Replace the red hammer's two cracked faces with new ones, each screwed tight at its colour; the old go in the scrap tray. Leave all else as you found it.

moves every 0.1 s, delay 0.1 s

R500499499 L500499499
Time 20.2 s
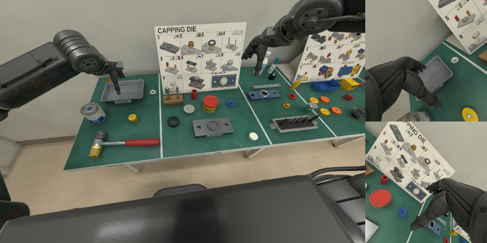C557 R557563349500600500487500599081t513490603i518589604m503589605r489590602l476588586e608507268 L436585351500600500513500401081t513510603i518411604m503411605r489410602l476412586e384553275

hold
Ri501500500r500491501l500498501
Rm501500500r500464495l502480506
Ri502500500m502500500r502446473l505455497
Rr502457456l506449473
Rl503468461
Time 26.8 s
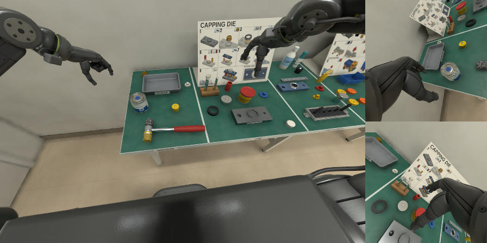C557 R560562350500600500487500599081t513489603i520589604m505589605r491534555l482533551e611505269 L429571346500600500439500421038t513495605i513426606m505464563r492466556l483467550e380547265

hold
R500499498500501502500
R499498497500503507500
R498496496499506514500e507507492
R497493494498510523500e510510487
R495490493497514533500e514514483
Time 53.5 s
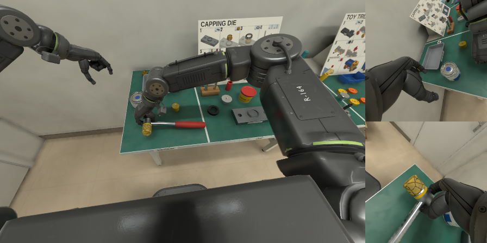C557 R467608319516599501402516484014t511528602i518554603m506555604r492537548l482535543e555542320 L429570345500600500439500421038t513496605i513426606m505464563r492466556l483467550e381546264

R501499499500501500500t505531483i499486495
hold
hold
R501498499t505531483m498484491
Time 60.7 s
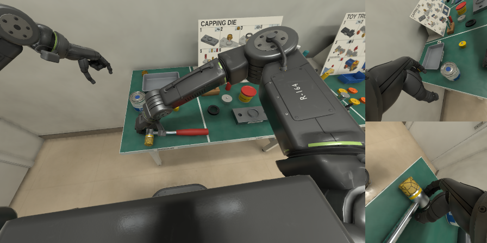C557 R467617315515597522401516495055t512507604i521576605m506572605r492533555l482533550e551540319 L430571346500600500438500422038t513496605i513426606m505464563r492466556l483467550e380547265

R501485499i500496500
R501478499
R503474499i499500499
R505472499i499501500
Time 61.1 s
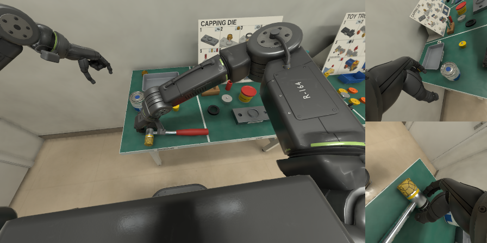C557 R467613315515596522402517495052t512507604i521571606m506572605r492533555l482533550e552538318 L430571346500600500438500422038t513496605i513426606m505464563r492466556l483467550e380547265

R510472501
R515474501
R518477502
R518481502e519487496
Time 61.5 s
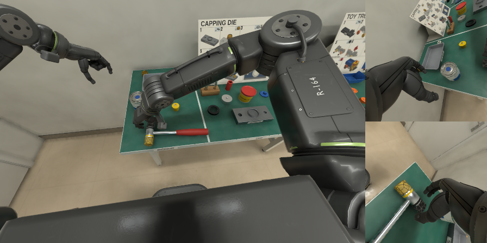C557 R469605316515596522402517494052t512507604i520572605m506572605r492533555l482533550e556533317 L430571346500600500438500422038t513496605i513426606m505464563r492466556l483467550e380547265

R515486501
hold
hold
hold
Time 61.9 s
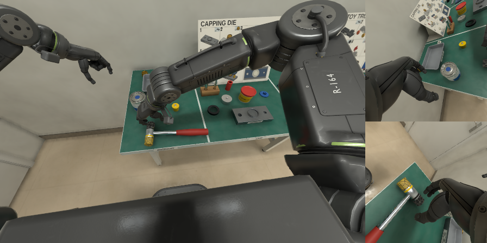C557 R474600316515596522402517494052t512507604i520572606m506572605r492533555l482533550e561530316 L430571346500600500438500422038t513496605i513426606m505464563r492466556l483467550e380547265

hold
B499499500
B493494500
B483484500
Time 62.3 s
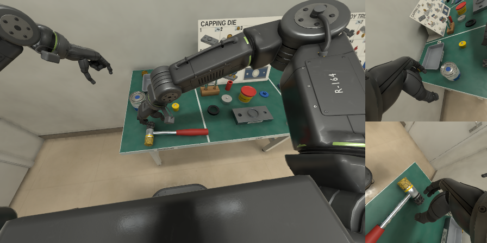C557 R475600316515596522402517494052t512507604i520572606m506572605r492533555l482533550e561530316 L430572346500600500438500422038t513496605i513426606m505464563r492466556l483467550e380547265

B472473500
B464466500
B463465500
B468470500
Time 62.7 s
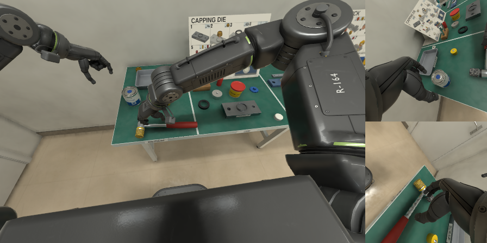C557 R473595315515596522402517493052t512507604i520572606m506572605r492533555l482533550e557525318 L428566344500600500439500421038t513496605i513426606m505464563r492466556l483467550e377542265

B477479500
B489490500
hold
hold
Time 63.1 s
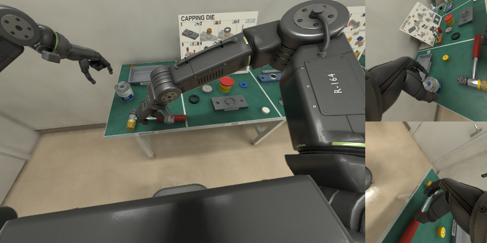C557 R470601314515596522402516493052t512507604i520572606m506572605r492533555l482533550e556532316 L425573343499600500439500420038t513496605i513426606m505464563r492466556l483467550e376549262

hold
hold
hold
hold
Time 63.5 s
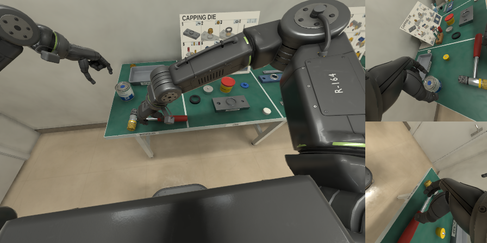C557 R469596315515596522402517493052t512507604i520572606m506572605r492533555l482533550e555526316 L424568344500600500439500421038t513496605i513426606m505464563r492466556l483467550e375544264

R501500500
hold
hold
hold
R502499501500504501500 L503502497502502501500
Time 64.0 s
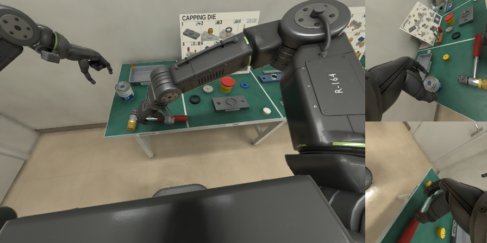C557 R469596316515596522402517493052t512507604i520572606m506572605r492533555l482533550e555526316 L424568345500600500439500421038t513496605i513426606m505464563r492466556l483467550e375544264

R502499502500507501500 L504505494503503502500t500489500i500510500m500500498r500500499l500500499
R503498503500511502500 L505507492504505502500t500498500i500502500m500500499l499500500
R503498504500512502500 L505508490505506503500t500490499i500509499l500500499
R504498504500513502500 L505508490505506503500t500503500i500497500m500500501l500500501
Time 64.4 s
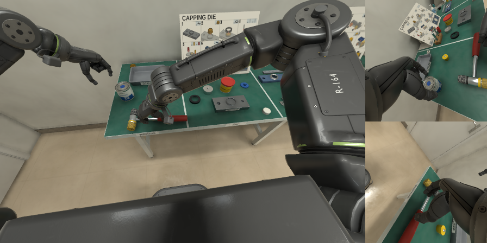C557 R469596316515597521401516499052t512507604i520572606m506572605r492533555l482533550e556526316 L424569344498600503437501423030t513490605i513432606m505464562r492466555l482467550e374544262

R504498505500514502500 L506509490506506503500r500500501
R504498505500515503500 L507510490506507503500
R504498505500516503500 L506511489506507503500
R505498506500517503500 L507511487507508504500
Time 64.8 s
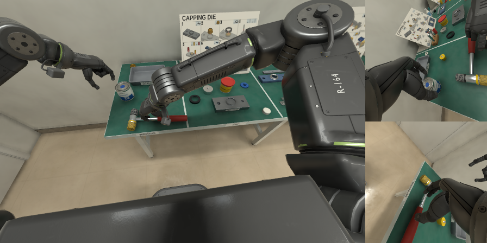C557 R470596318516597518402514514052t512507604i520572606m506572605r492533555l482533550e557526316 L426572341496599509432504427033t513492605i513429606m505464563r492466556l482467551e373546259

R505497506500518503500 L507512486507508504500
R505497507500519503500 L508513486508509504500l500500499
R505497507501520504500e500499500 L508514485508509504500
R506497508501522504500 L508515485509510505500
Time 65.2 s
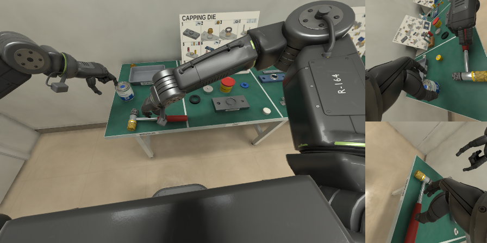C557 R471595320516598515406511533052t512507604i520572606m506572605r492533555l482533550e558527316 L428576337492598517425506434034t513493605i513429606m505464563r492466556l482467550e371547255

R506497508500523504500 L509515484509510505500
R506497508500523504500 L509516483509510505500
R506497509500524504500 L510516483509511505500
R507497509500525504500 L510517483510511506500
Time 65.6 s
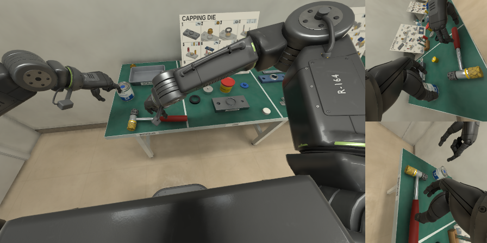C556 R478596323515598511416507554052t512507604i520572606m506572605r492533555l482533550e563528318 L435582334489595528419508442034t513493605i513429606m505464563r492466556l482467550e376550250

R507497509500525504500e495499500 L510518482510512506500
R507497509500525504500 L510518482510512506500
R507496509501525504500e492492498 L509518481510512505500
R507496509501525504500e489486497 L509518482510511505500
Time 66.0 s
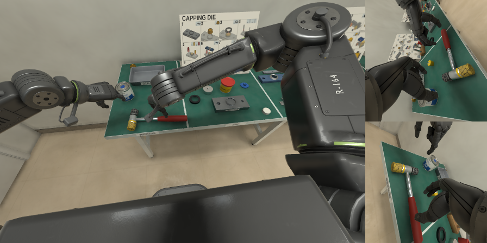C556 R480595326513599507433504574052t512507604i520572606m506572605r492533555l482533550e562528318 L438588329488591539412508454034t513493605i513429606m505464563r492466556l482467550e374551245

R507496509500525504500e487480495 L509518482510511505500
R507497509500525504500e485478494 L509518483510511506500
R507497509500524504500e484478493 L509517483509511506500
R506497508500523503500e484479493 L509516484509510505500
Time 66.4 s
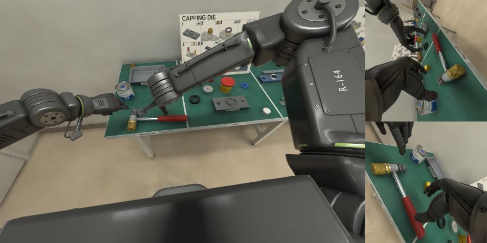C556 R482594329510599504456501590052t512507604i520572606m506572605r492533555l482533550e559523317 L440594324488585551406507466034t513493605i513429606m505464563r492466556l482467550e373552240

R506496508500522503500 L509515485509510505500
R506497507500521503500e486486494 L507514486508509504500
R505497507500520503500e486485493 L507514486508509504500
R505497506500519503500 L506513487507509504500
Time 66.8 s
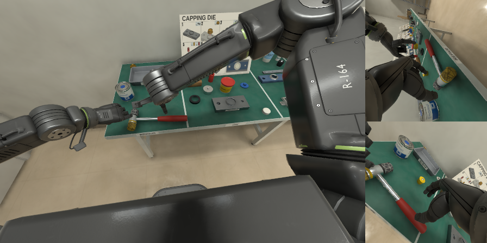C556 R483593332507600501479500598052t512507604i520572606m506572605r492533555l482533550e554518315 L443599319489579560403505477034t513493605i513429606m505464563r492466556l482467550e373553237

R505497506501517503500e487487493 L506513488507508504500
R505497505501516503500e487486493 L506512488506508504500
R505498505500515502500 L506511489506507504500
R504498505500515502500 L506510490506507503500
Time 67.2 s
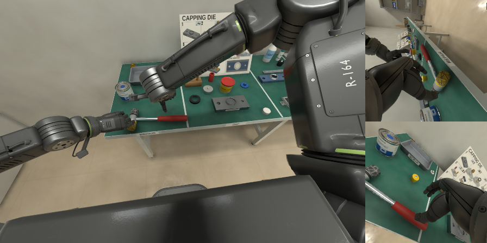C557 R479592333504600500499500600052t512507604i520572606m506572605r492533555l482533550e545512311 L439602316492574567401502486034t513493605i513429606m505464563r492466556l482467550e367553234

R504498505500514502500 L506510490506506503500
R504498504500513502500e493497497 L505509491505506503500
R504498503500512502500 L505509491505505503500
R503498502e494494496 L504506494503504502500
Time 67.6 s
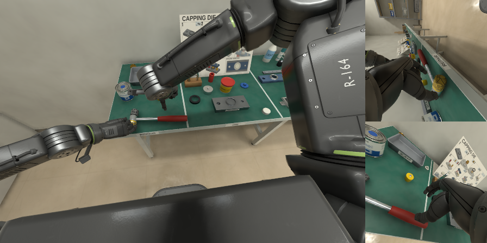C556 R486592336501600500514500599052t512507604i520572606m506572605r492533555l482533550e548512312 L446606313494569572400499493034t513493605i513429606m505464563r492466556l482467550e373554233

hold
L502501498
hold
hold
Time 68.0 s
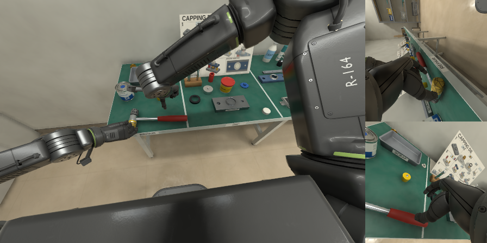C556 R486592337500600500521500598052t512507604i520572606m506572605r492533555l482533550e547510311 L447607312496567574400498496034t513493605i513429606m505464563r492466556l482467550e373554232

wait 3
L501499500
hold
hold
L501499500
hold
hold
Lt500499500i500501500
L501501501t500494500i500506500m500500499r500500499
L501503503t500499500i500501500m500500499
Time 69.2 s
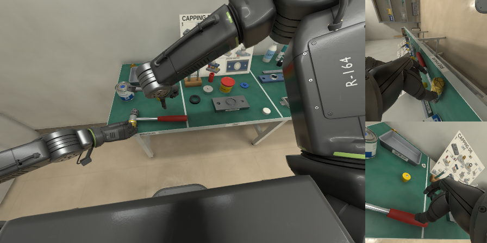C556 R486592337500600500521500598052t512507604i520572606m506572605r492533555l482533550e547510311 L447607312496567574400498496034t513493605i513430606m505464563r492466556l482467550e373555233

L501505504t500494499i500506499
L501505505t500501500i500498500m500500501
L501505504m500500501
L501505505
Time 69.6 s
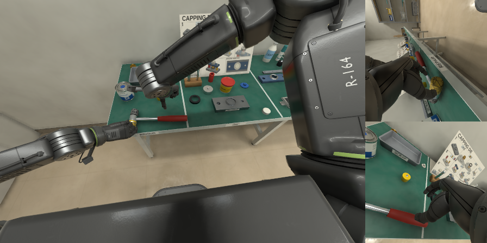C556 R486592337500600500521500598052t512507604i520572606m506572605r492533555l482533550e547510311 L446609314496567574400498496028t513489605i513433605m505464562r492466555l482467550e373555234

L501506505
L501506505
L501505504
L500505504
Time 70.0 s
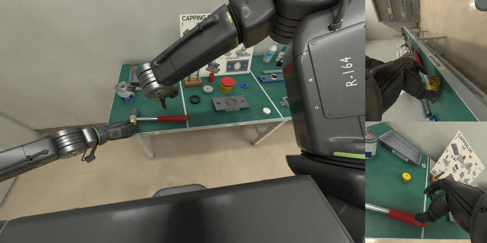C556 R486592337500600500521500598052t512507604i520572606m506572605r492533555l482533550e547510311 L446611315496567574400498496031t513490605i513431606m505464563r492466555l482467550e373557236

L500505504
L501505504501500500500
L501505505t500499500
L501505505t500494499i500506499m500500499
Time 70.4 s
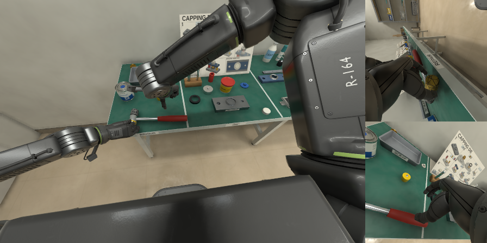C556 R486592337500600500521500598052t512507604i520572606m506572605r492533555l482533550e547510311 L446613317496567574400498496031t513490605i513431606m505464563r492466555l482467550e374558237

L500505505t500500499i500501500m500500499
L501504504t500501500m500499500
Lm500500501
hold
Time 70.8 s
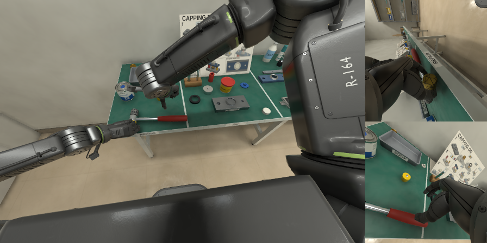C556 R486592337500600500521500598052t512507604i520572606m506572605r492533555l482533550e547510311 L446614319496567574400498496029t513489604i513432606m505463562r492466555l482467550e374559239

Li500499500
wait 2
Lt500499500i500501500
Lt500495500i500505500
hold
Lt500496500i500505500
Lt500496500i500506500
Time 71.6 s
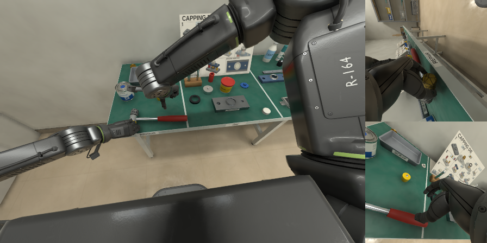C556 R486592337500600500521500598052t512507604i520572606m506572605r492533555l482533550e547510311 L446615319496567574400498496025t513487605i513435606m505463563r492466555l482467550e374559239

Lt500496500i500506500
Lt500500499i500506500
Lt500501500i500506500
Lt500493499i500507498m500500499
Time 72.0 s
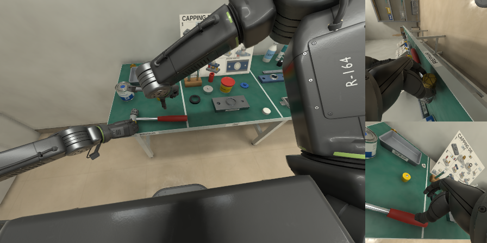C556 R486592337500600500521500598052t512507604i520572606m506572605r492533555l482533550e547510311 L446615319496567574400498496021t513486604i513441606m505463563r492466555l482467550e374559239

Lt501483497i502514496m500500497r500500498l501499498
Lt502476494i503520493
Li503520493m500500497r500500497
Lt501477494i502521493m500500497l500500498
Lr500500498
Li503521493m500500497r500500498l500500498
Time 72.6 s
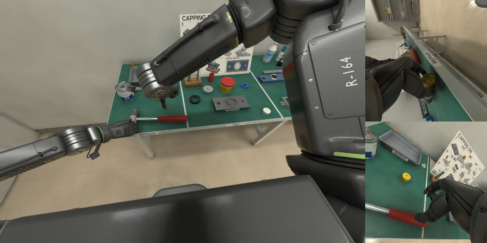C556 R486592337500600500521500598052t512507604i520572606m506572605r492533555l482533550e547510311 L446615319496567574400498496018t513483604i512442605m505463558r492466552l482466547e374559239

hold
Lt502477494m500500497r500500498l500499498
hold
Lm500500498r500500498l500499498
hold
hold
L501499498m500499499r500499499
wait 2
L501497499499500501500
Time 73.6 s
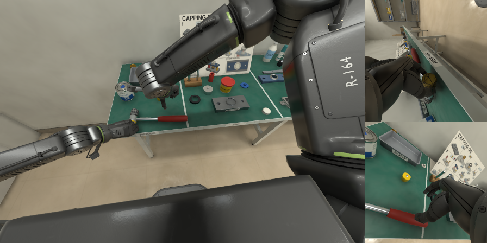C556 R486592337500600500521500598052t512507604i520572606m506572605r492533555l482533550e547510311 L446615319496567574400498496018t513483605i514442605m505462553r492465548l482465543e374559239

L501495500497500501500
L501493500496500501500t502478494r499499499
L501492501495500501500
L501491501494500502500
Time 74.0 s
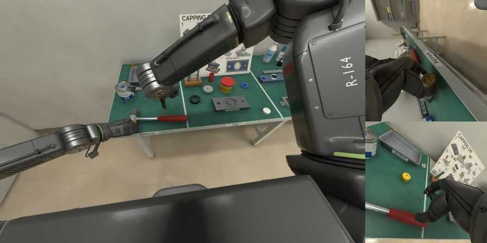C556 R486592337500600500521500598052t512507604i520572606m506572605r492533555l482533550e547510311 L446614319495569572400497496018t513483605i514442606m505462553r492465547l482465543e374558239

L501490502493501502500
L501489503493501502500
L501487504492501502500
L501487505492501502500
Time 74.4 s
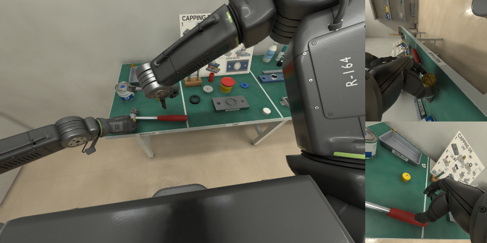C556 R486592337500600500521500598052t512507604i520572606m506572605r492533555l482533550e547510311 L446611320494574567400495497018t513483605i514442606m505462553r491465547l482465543e374557241

L501487505492501503500
L501487506492502503500e502493514
L501488506493502502500
L501489505493501502500
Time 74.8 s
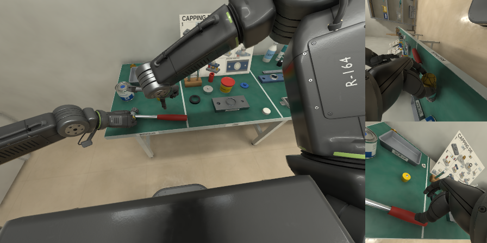C556 R486592337500600500521500598052t512507604i520572606m506572605r492533555l482533550e547510311 L446608321493580560400492499018t514483604i514442606m505462553r491465547l482465543e375556245

L501491505494501501500
L501491504495501501500
L501492503496501501500
L501494502497501501500
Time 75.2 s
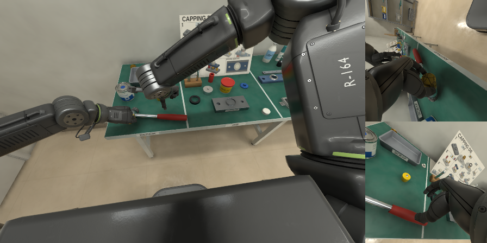C556 R486593336500600500521500598052t512507604i520572606m506572605r492533555l482533550e547510311 L446606323493583555400491501018t514483604i514442606m505462553r491465547l482465543e375555249

hold
hold
hold
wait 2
L501497500499500501500
